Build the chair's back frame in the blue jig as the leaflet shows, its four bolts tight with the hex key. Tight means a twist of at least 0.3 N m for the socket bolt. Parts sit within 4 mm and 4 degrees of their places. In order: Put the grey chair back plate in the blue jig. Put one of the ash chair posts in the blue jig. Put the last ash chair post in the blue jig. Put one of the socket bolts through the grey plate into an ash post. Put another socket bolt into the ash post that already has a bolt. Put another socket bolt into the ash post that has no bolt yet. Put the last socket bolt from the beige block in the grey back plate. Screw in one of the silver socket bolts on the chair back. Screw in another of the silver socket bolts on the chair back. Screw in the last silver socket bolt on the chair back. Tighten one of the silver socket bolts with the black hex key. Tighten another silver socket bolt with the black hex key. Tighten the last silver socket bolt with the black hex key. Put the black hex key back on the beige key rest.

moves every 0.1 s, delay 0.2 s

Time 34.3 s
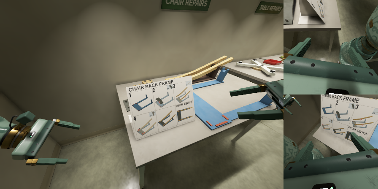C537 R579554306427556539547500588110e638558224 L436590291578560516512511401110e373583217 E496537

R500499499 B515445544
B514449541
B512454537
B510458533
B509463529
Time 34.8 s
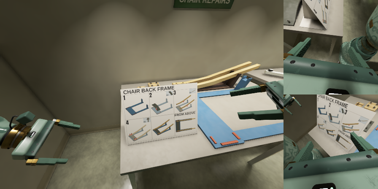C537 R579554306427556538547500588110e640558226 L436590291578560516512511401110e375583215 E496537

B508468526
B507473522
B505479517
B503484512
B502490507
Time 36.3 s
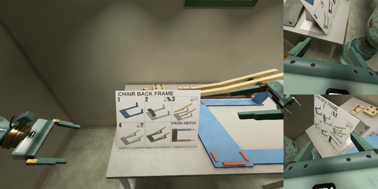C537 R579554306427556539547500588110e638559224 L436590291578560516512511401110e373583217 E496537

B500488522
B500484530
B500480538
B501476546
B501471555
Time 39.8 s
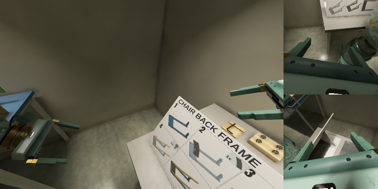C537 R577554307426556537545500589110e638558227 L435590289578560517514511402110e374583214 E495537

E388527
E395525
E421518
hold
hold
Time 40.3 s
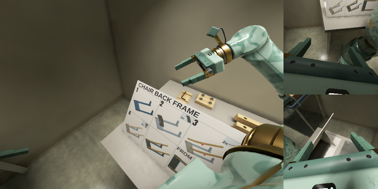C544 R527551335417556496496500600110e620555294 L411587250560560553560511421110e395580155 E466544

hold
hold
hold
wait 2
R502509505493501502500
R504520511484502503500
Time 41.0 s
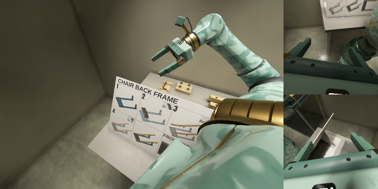C545 R515550337418556487485500599110e612555307 L409587241554560559568511428110e403579144 E460546

R509531520477503504500
R513538525474503504500
R517543526475503503500
R521542524478502501500
R526542522481502498500
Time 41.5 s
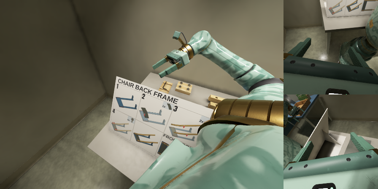C545 R519565346414544473488533594110e611557307 L409587241554560559568511428110e403579144 E460546

R529542520484502496500
R530543516485502493500
R529541512486502491500
R527539507487502488500
R523535504487503486500
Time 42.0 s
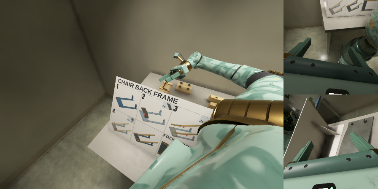C545 R536590357416539462496564576110e608550313 L409587241553560559568511428110e403579144 E460546

R517528501489504487500
R512523499491504488500e488483513
R509522497490504486500e487486513
R508522497489504485500e485488513
R505514498492503490500
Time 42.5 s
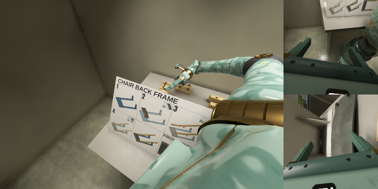C545 R544604358423548459514577563110e602540321 L409587241554560559568511428110e403579144 E460546

hold
R501500499
hold
R499500499
R495504497501500500500
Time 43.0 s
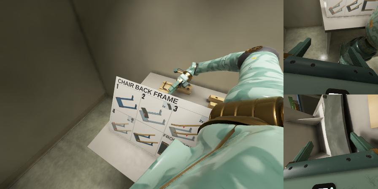C545 R546609357427553457525580555110e599538323 L409587241554560559568511428110e403579144 E460546

R491508494
R489510491502500499500
R487510490
R488509491
R490506494
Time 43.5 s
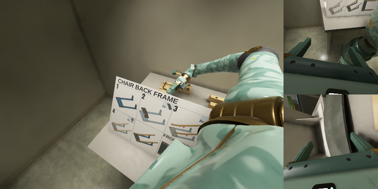C545 R542612354428554458526578556110e600539323 L409587241554560559568511428110e403579144 E460546

R493494495
R496484494500500500492
R497482494e523528477
R498485496500500500477e514524483
R499490498e508514489
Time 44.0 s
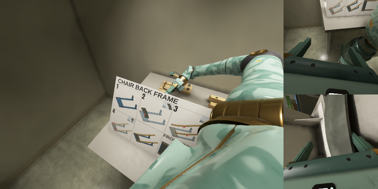C545 R538610351428554458526578556102e606545317 L409587241554560559568511428110e403579144 E460546

R499493499501500500472
R500495498
R499495496500499501473
R499496496
R498497496500500500500
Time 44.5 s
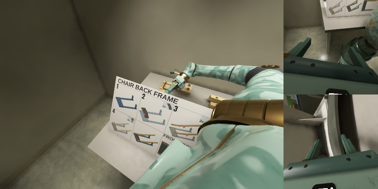C545 R537606350428555458526578557032e608550313 L409587241554560559568511428110e403579144 E460546

hold
hold
hold
R500499500500500500467
R500498499
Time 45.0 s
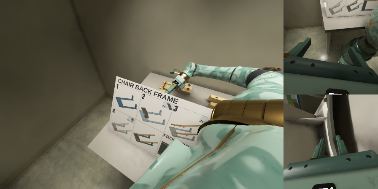C545 R537606349428555458526578557033e609551312 L409587241554560559568511428110e403579144 E460546

hold
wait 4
R500499500500500500500
hold
hold
hold
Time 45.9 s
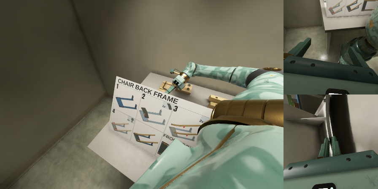C545 R537605349428554457526578557009e609551312 L409587241554560559568511428110e403579144 E460546

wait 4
R499494497503499499500
R498490495506499497500
R498489494507499496500
R499489494506500497500
R499490494506499497500
R499491495506499497500
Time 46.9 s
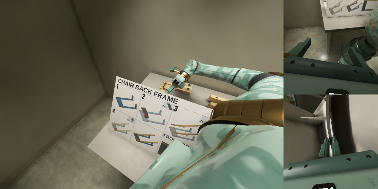C545 R536601346431561462528572564009e612554307 L409587241554560559568511428110e403579144 E460546

R499494497504500498500
hold
hold
hold
R500499499500500500514
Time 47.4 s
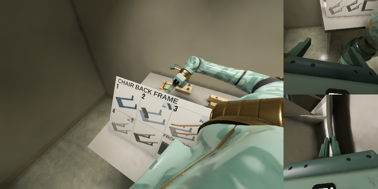C545 R535599345433565465530567568009e613556305 L409587241554560559568511428110e403579144 E460546

R500499499500500500507
hold
hold
R499500499
R496502497
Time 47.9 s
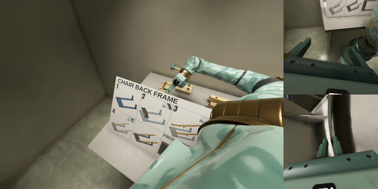C545 R535599345433565465530567568016e613556305 L409587241554560559568511428110e403579144 E460546

R493505495
R491507494
R491507495
R493506496
R495503497
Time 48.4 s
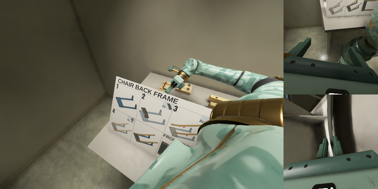C545 R532602343433565465530567568016e613556305 L409587241554560559568511428110e403579144 E460546

hold
hold
hold
R500499499500500500484
hold
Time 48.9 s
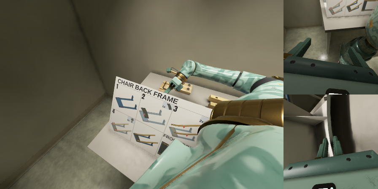C545 R531603342433565465530567568016e612556306 L409587241554560559568511428110e403579144 E460546

hold
hold
hold
hold
hold
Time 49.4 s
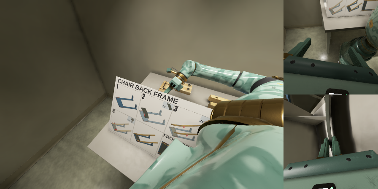C545 R530603342433565464530568566010e612556306 L409587241554560559568511428110e403579144 E460546

R502493503
R504485506501500500500
R504479508500501501500
R503478507498503502500
R503482508497508503500
R503486510497512504500
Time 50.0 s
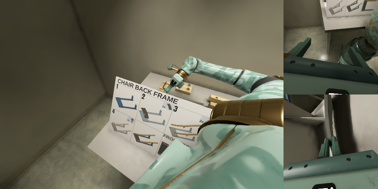C545 R532596345432565466531568567009e613555306 L409587241554560559568511428110e403579144 E460546

R504489511497514505500
R505490512496515504500
R506492512496515504500
R505493511497513504500
R503495506
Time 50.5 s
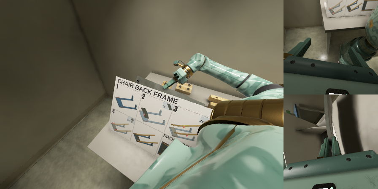C545 R534591351421559482543573553009e615562299 L409587241554560559568511428110e403579144 E460546

R501497502499502501500
hold
hold
hold
R501498499499500502500
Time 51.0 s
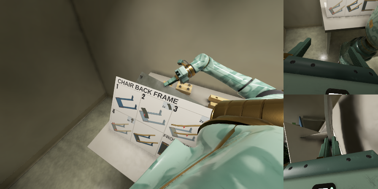C545 R535591353419557487545574550009e615563297 L409587241554560559568511428110e403579144 E460546

B499500497
B495501488
B489503475
B484505462
B480506450
B476507439
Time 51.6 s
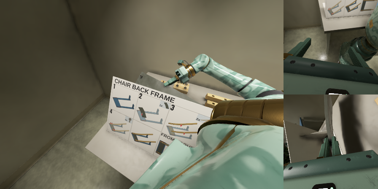C545 R535591353419557486544575549009e617563294 L409587240554560559568510428110e403579144 E460546

B473509432
B470510426
B469510424
B469510423
B470510426
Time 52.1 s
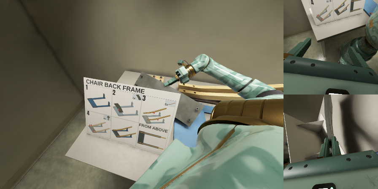C545 R535591353419557487544575549009e615563297 L409587241554560559568511428110e403579144 E460546

B472509432
B475508439
B479506449
R499498500499500500500 B484505460
B489503473
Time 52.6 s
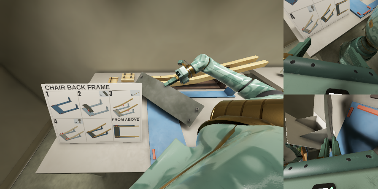C545 R535591353419557487544575549009e617563295 L409587241554560559568511428110e402579145 E460546

B495501488
hold
hold
hold
hold
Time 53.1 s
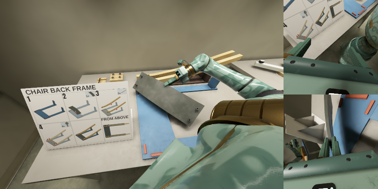C545 R535591353419557486545575549009e615563297 L409587240554560559568511428110e403579144 E460546

hold
hold
R497500493496505503500
R493501485492510505500
R492502480491512506500
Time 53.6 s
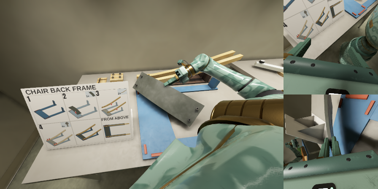C545 R534591352418556488545576546009e615564296 L409587240554560559568511428110e403579144 E460546

R492502478491512507500
R492503478492512508500
R492504478492513508500
R493505479493514507500
R494506480494514507500
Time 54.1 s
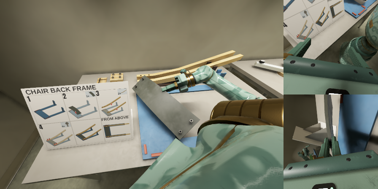C545 R529594341410544504544587521009e616576279 L409587241554560559568511428110e403579144 E460546

R496506483496514508500
R497507486497513508500
R498507490498513507500
R498507492498513507500
R499507494499513507500
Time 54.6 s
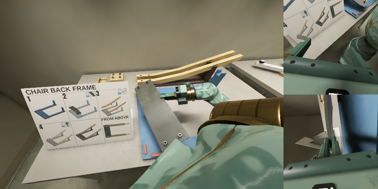C545 R527598334410536524538592507009e612585258 L409587241554560559568511428110e403579144 E460546

R500507496499512507500
R500503498499507505500
hold
R500498499500500501500
hold
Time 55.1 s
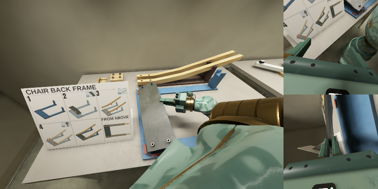C545 R527602333413529539532595500009e606589246 L409587241554560559568511428110e403579144 E460546

R500498499500500502500
hold
hold
hold
hold
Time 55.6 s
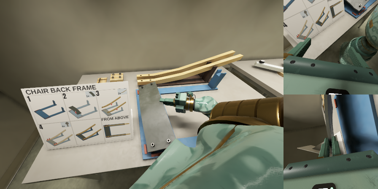C545 R527602333413529539532595500009e606589246 L409587241554560559568511428110e403579144 E460546

R501498499
hold
hold
R500498499501500502500
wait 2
R500505499
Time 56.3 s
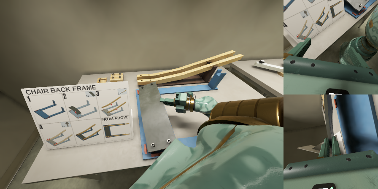C545 R528602332413529539531595501009e606589245 L409587241554560559568511428110e403579144 E460546

R500511499500500503500
R500513500
R500510500
R500508499
R500505499
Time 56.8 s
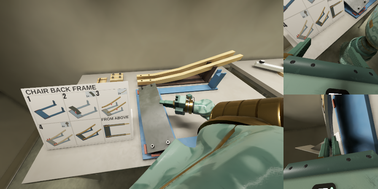C545 R528607332412527539530595501009e604591244 L409587241554560559568511428110e403579144 E460546

R500502500
R499500500500500500515
R499500499501500499513
R499501498501500500516
R500502498501500500500
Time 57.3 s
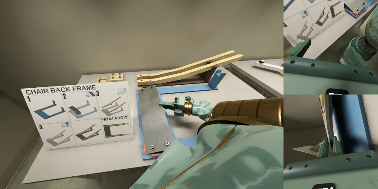C545 R527609332413528539531595501022e603592244 L409587241554560559568511428110e403579144 E460546

R501503498501499500518
R501505498
R501506498500499500506
R501508498
R501508498501500499500
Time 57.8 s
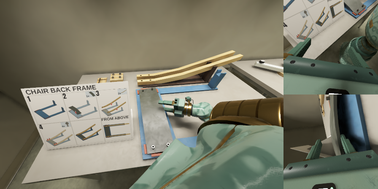C545 R528612332412528539531595502062e603592243 L409587241554560559568511428110e403579144 E460546

R500505498
hold
hold
hold
hold
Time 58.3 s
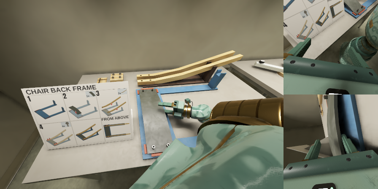C545 R528614331412528539532595503062e602592242 L409587241554560559568511428110e403579144 E460546

hold
R501500501
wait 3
R511496495
R521493491
R525492490501499498500
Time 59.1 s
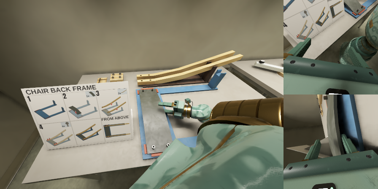C545 R530614331412528539532595503062e603591241 L409587241554560559568511428110e403579144 E460546

R523492493504499496500
R513492501507498494500
R502491510509497493503
R490488524510497491500
R481485535509496490493
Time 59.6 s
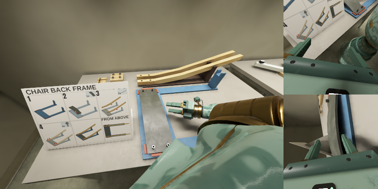C545 R538609331414533540541590514065e607586239 L409587241554560559568511428110e403579144 E460546

R473483542508496491500
R469483545507496492493e505503568
R466482545505496492500e499499573
R465483545503495493500
R466484543503495494500
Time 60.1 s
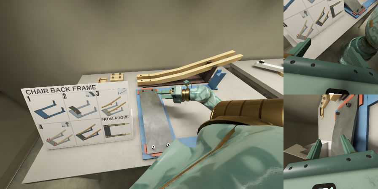C545 R524601351416540537552581528056e611587271 L409586241554560559568511428110e403579144 E460546

R467485540502495494500
R470486534502496495500
R474488530502496495500
R479490525501496496500
R484492519501497497500
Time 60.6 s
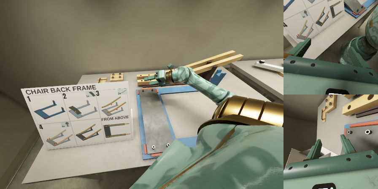C545 R507594371418547531556574536056e604578303 L409587241553560559568511428110e403579144 E460546

R491495510
hold
hold
hold
R500500500 B499496499
B498488498
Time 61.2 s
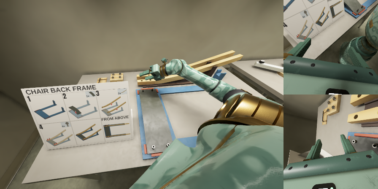C545 R503592376418549529558572538056e600574311 L409587241554560559568511428110e403579144 E460546

B497480498
B497472497
B496465496
B495459496
B493453495
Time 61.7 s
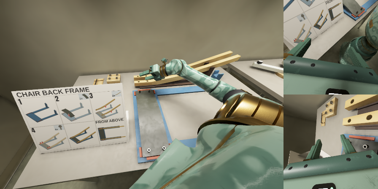C545 R503592376418549530558572538056e601574311 L409587241554560559568511428110e404579144 E460546

B493449494
B493447494
B493446494
B493447494
B493449494
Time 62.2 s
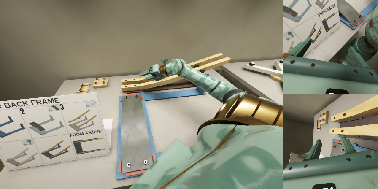C545 R503592376418549530557572538056e603575312 L409587241554560559568511428110e406579146 E460546

B493451495
B494455495
B495461496
B496469497
B497477498
